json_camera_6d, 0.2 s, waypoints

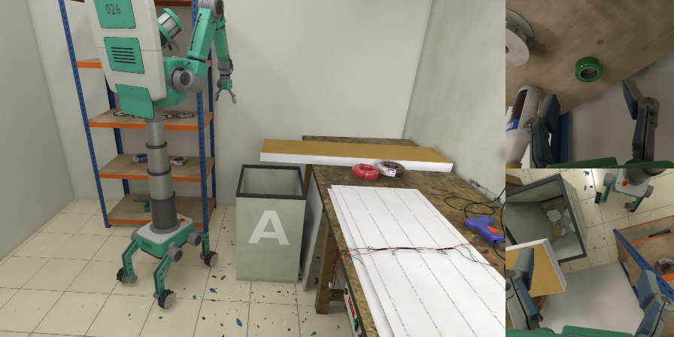R -166 -399 1831, -2 92 40, -86 -22 46, 116. L -601 -916 2330, 29 64 71, -78 -27 56, 80. Base. Camera 1558, 2 -92 -40
{"right": {"position": [-0.166, -0.399, 1.831], "rotation": [-0.513, 0.333, -0.791, -0.858, -0.223, 0.463], "gripper": 0.116}, "left": {"position": [-0.601, -0.916, 2.330], "rotation": [-0.551, 0.716, -0.429, -0.784, -0.268, 0.561], "gripper": 0.080}, "base": [0.000, 0.000, 0.000]}

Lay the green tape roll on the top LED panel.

{"right": {"position": [-0.166, -0.399, 1.831], "rotation": [-0.513, 0.333, -0.791, -0.858, -0.223, 0.463], "gripper": 0.116}, "left": {"position": [-0.599, -0.909, 2.337], "rotation": [-0.550, 0.720, -0.423, -0.783, -0.270, 0.560], "gripper": 0.067}, "base": [0.000, 0.000, 0.000]}
